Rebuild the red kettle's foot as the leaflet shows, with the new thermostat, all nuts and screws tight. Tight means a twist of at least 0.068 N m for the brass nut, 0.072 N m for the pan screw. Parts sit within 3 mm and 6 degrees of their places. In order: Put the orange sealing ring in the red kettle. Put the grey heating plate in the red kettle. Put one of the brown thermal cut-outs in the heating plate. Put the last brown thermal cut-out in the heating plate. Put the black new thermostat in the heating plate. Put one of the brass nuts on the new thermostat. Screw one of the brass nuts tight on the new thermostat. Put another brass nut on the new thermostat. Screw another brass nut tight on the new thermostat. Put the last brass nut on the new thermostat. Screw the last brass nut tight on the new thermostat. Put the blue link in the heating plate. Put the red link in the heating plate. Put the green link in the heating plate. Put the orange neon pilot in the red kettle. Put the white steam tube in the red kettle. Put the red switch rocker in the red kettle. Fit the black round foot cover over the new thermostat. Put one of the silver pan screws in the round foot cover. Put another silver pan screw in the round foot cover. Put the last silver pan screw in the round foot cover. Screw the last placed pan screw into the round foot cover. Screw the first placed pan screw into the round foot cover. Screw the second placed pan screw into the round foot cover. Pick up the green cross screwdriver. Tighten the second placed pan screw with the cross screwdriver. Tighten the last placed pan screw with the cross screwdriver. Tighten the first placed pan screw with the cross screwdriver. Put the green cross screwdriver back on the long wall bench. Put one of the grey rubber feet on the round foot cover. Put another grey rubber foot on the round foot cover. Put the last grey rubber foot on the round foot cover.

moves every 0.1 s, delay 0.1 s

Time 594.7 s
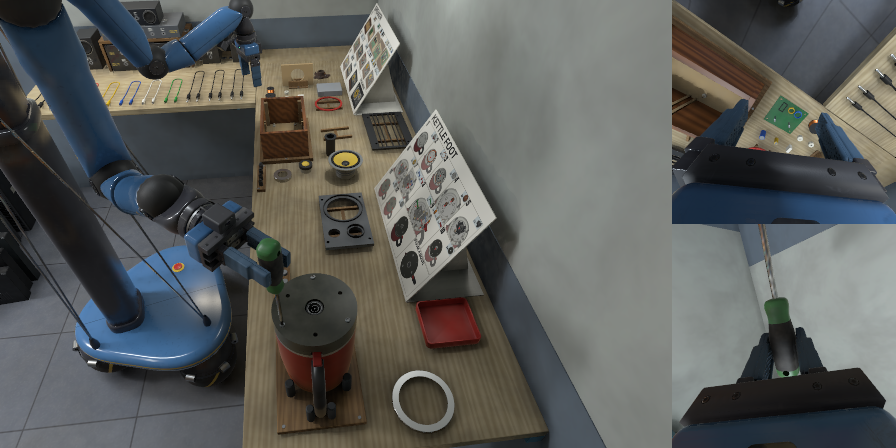C545 R471616342581509442558501582033e372643427 L417671599500600500449500586094e354637556

R499502498500511499500
hold
hold
hold
R500503498501506500500
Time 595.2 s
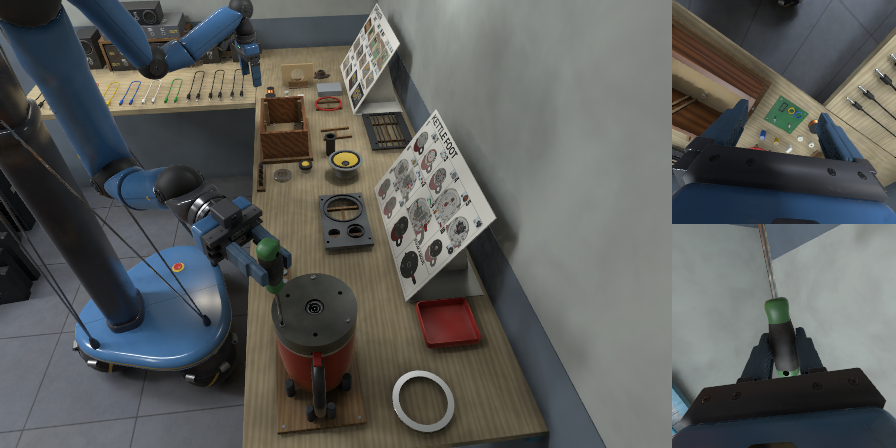C545 R471616341574509433567501574033e372644428 L417671599500600500449500586094e354637556

R499503498500513500500
R499503498500518500500
R499503497501521500500
R498503497501521500500
R497503497501521500500
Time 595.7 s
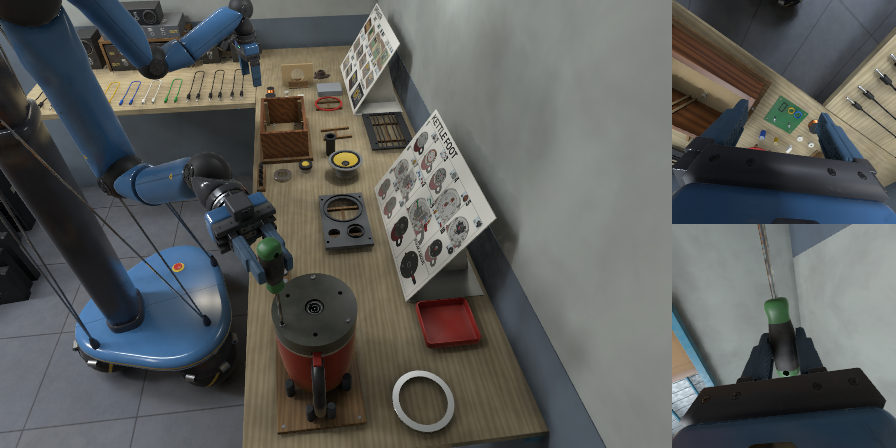C545 R470616341553509416584501554033e376643428 L417671599500600500449500586094e354637556

R497503497501522500500
R497503497500522500500
R498502498500517500500
hold
R499502498501502500500
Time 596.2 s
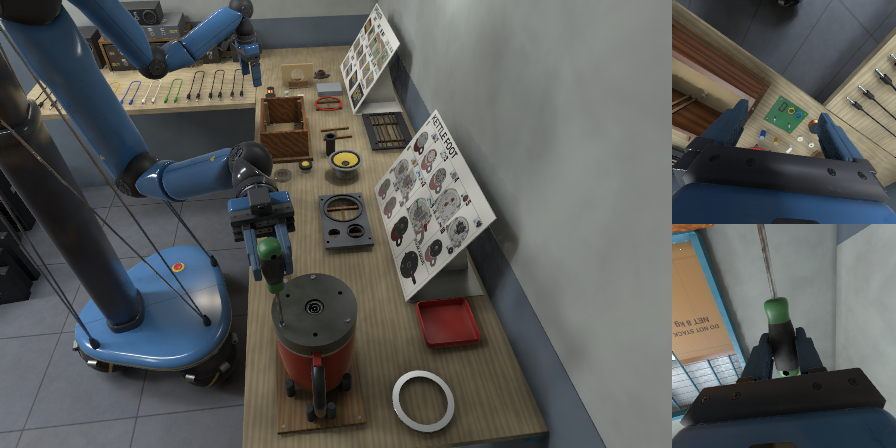C545 R470616341525509404597501525033e386641426 L417671599500600500449500586094e354637556

R499502498501497499500
R499502499500496500500
hold
hold
hold
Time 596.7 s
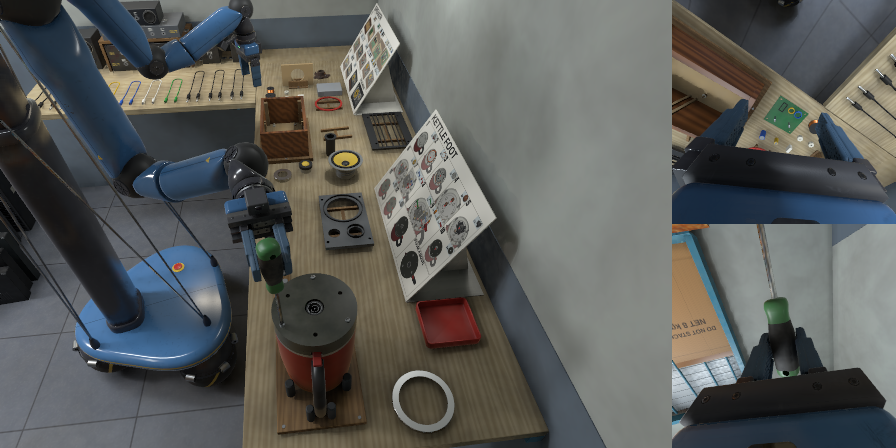C545 R469616340529509405596500529033e385641427 L417671599500600500449500586094e354637556

R500497499500500500500
R500494499
R500491499
R500491499501498501500
R505494499501491502500
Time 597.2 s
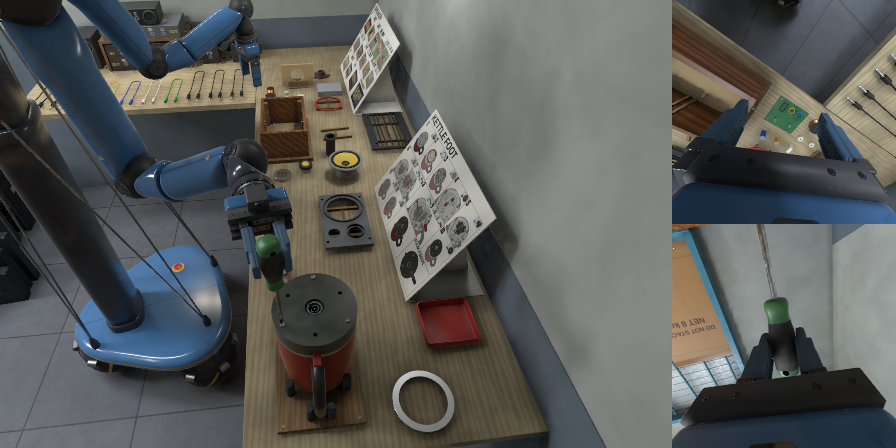C545 R470614340529509405596501530033e385641426 L417671599500600500449500586094e354637556

R511498500501482502500
R515499501501476501500
R516499503501474500500
R517498504500474500500
R517498504500475500500
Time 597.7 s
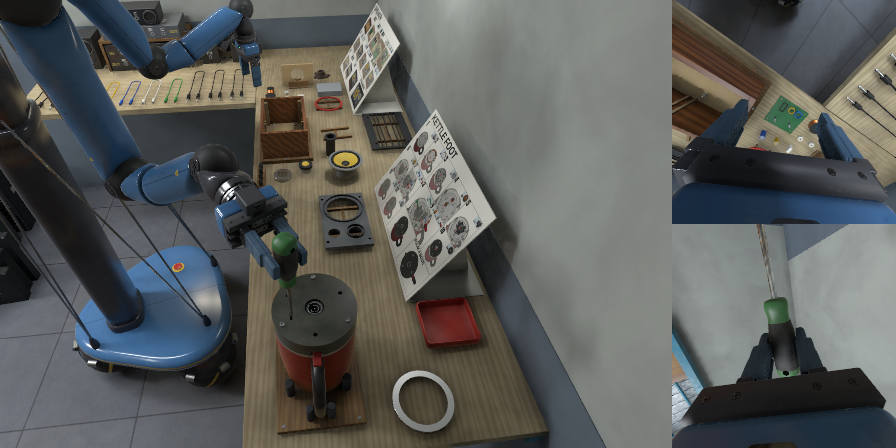C545 R477613341563512423577502563033e381642425 L417671599500600500449500586094e354637557

R517498504500476500500
R518499505500476500500
R518499505500475499500
R518499505500475499500
R520498505500472500500
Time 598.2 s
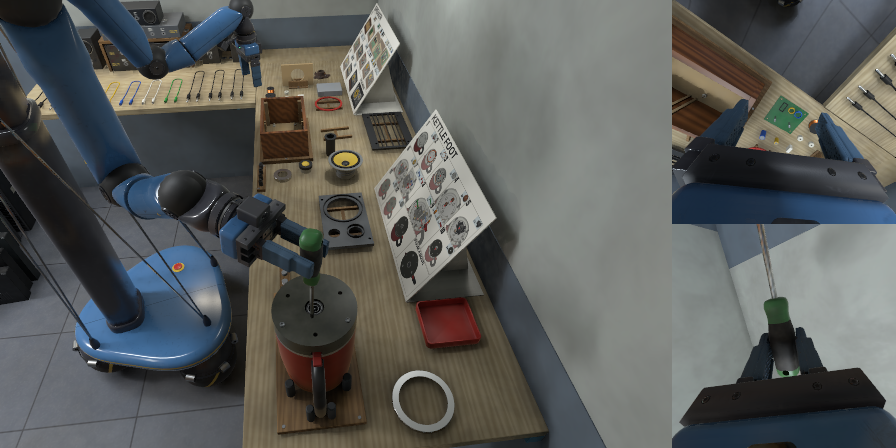C545 R487612343590511459541502591033e382641419 L417671599500600500449500586094e354637557

R523498506500467501500
R522498507500465500500
R519498507501466500500
R515498506500470500500
R509498504500475500500
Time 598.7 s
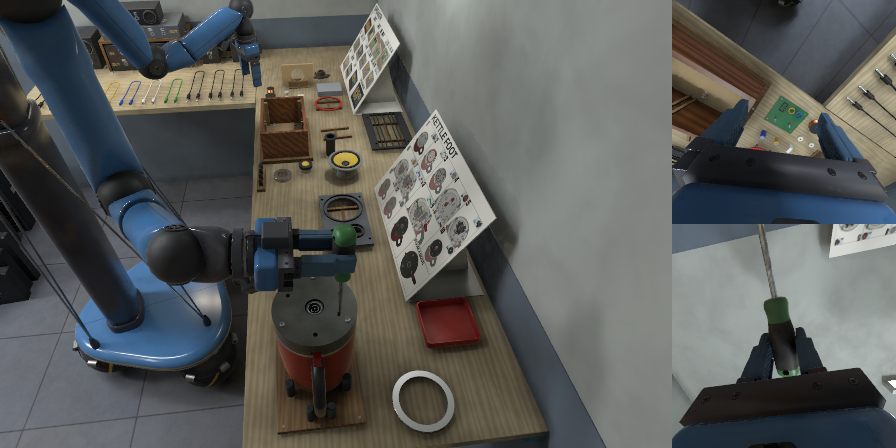C545 R498611346598511518482501598033e393631399 L417671599500600500449500586094e354637557

R504499503500483500500
R501499502500492500500
R500500501
hold
hold
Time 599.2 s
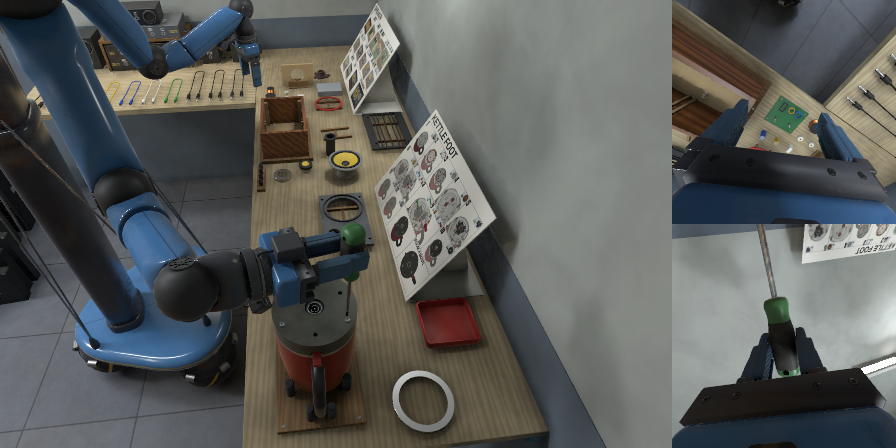C545 R500611347592511538462501592033e399622388 L417671599500600500449500586094e354637556

hold
R499503501
R499506501501500499500
R499506501
R499506501501500499500
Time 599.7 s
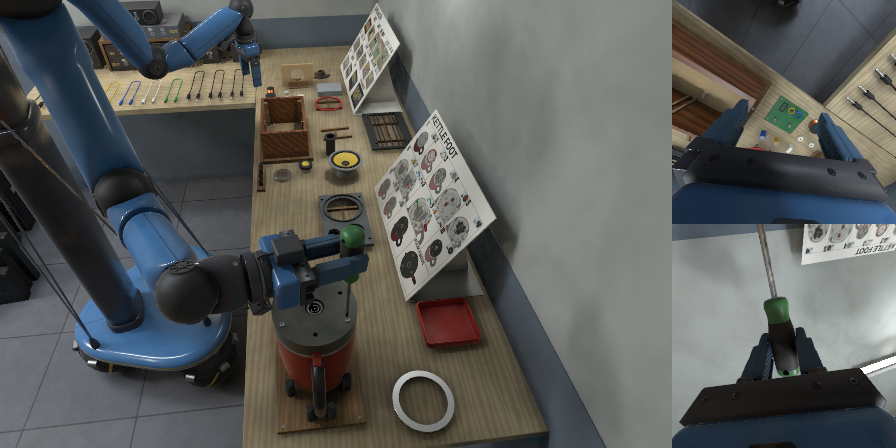C545 R500613348592510538462501592033e399622388 L417671599500600500449500586094e354637556

R499504501
R499502501
hold
R500500500500500499500
R500499500
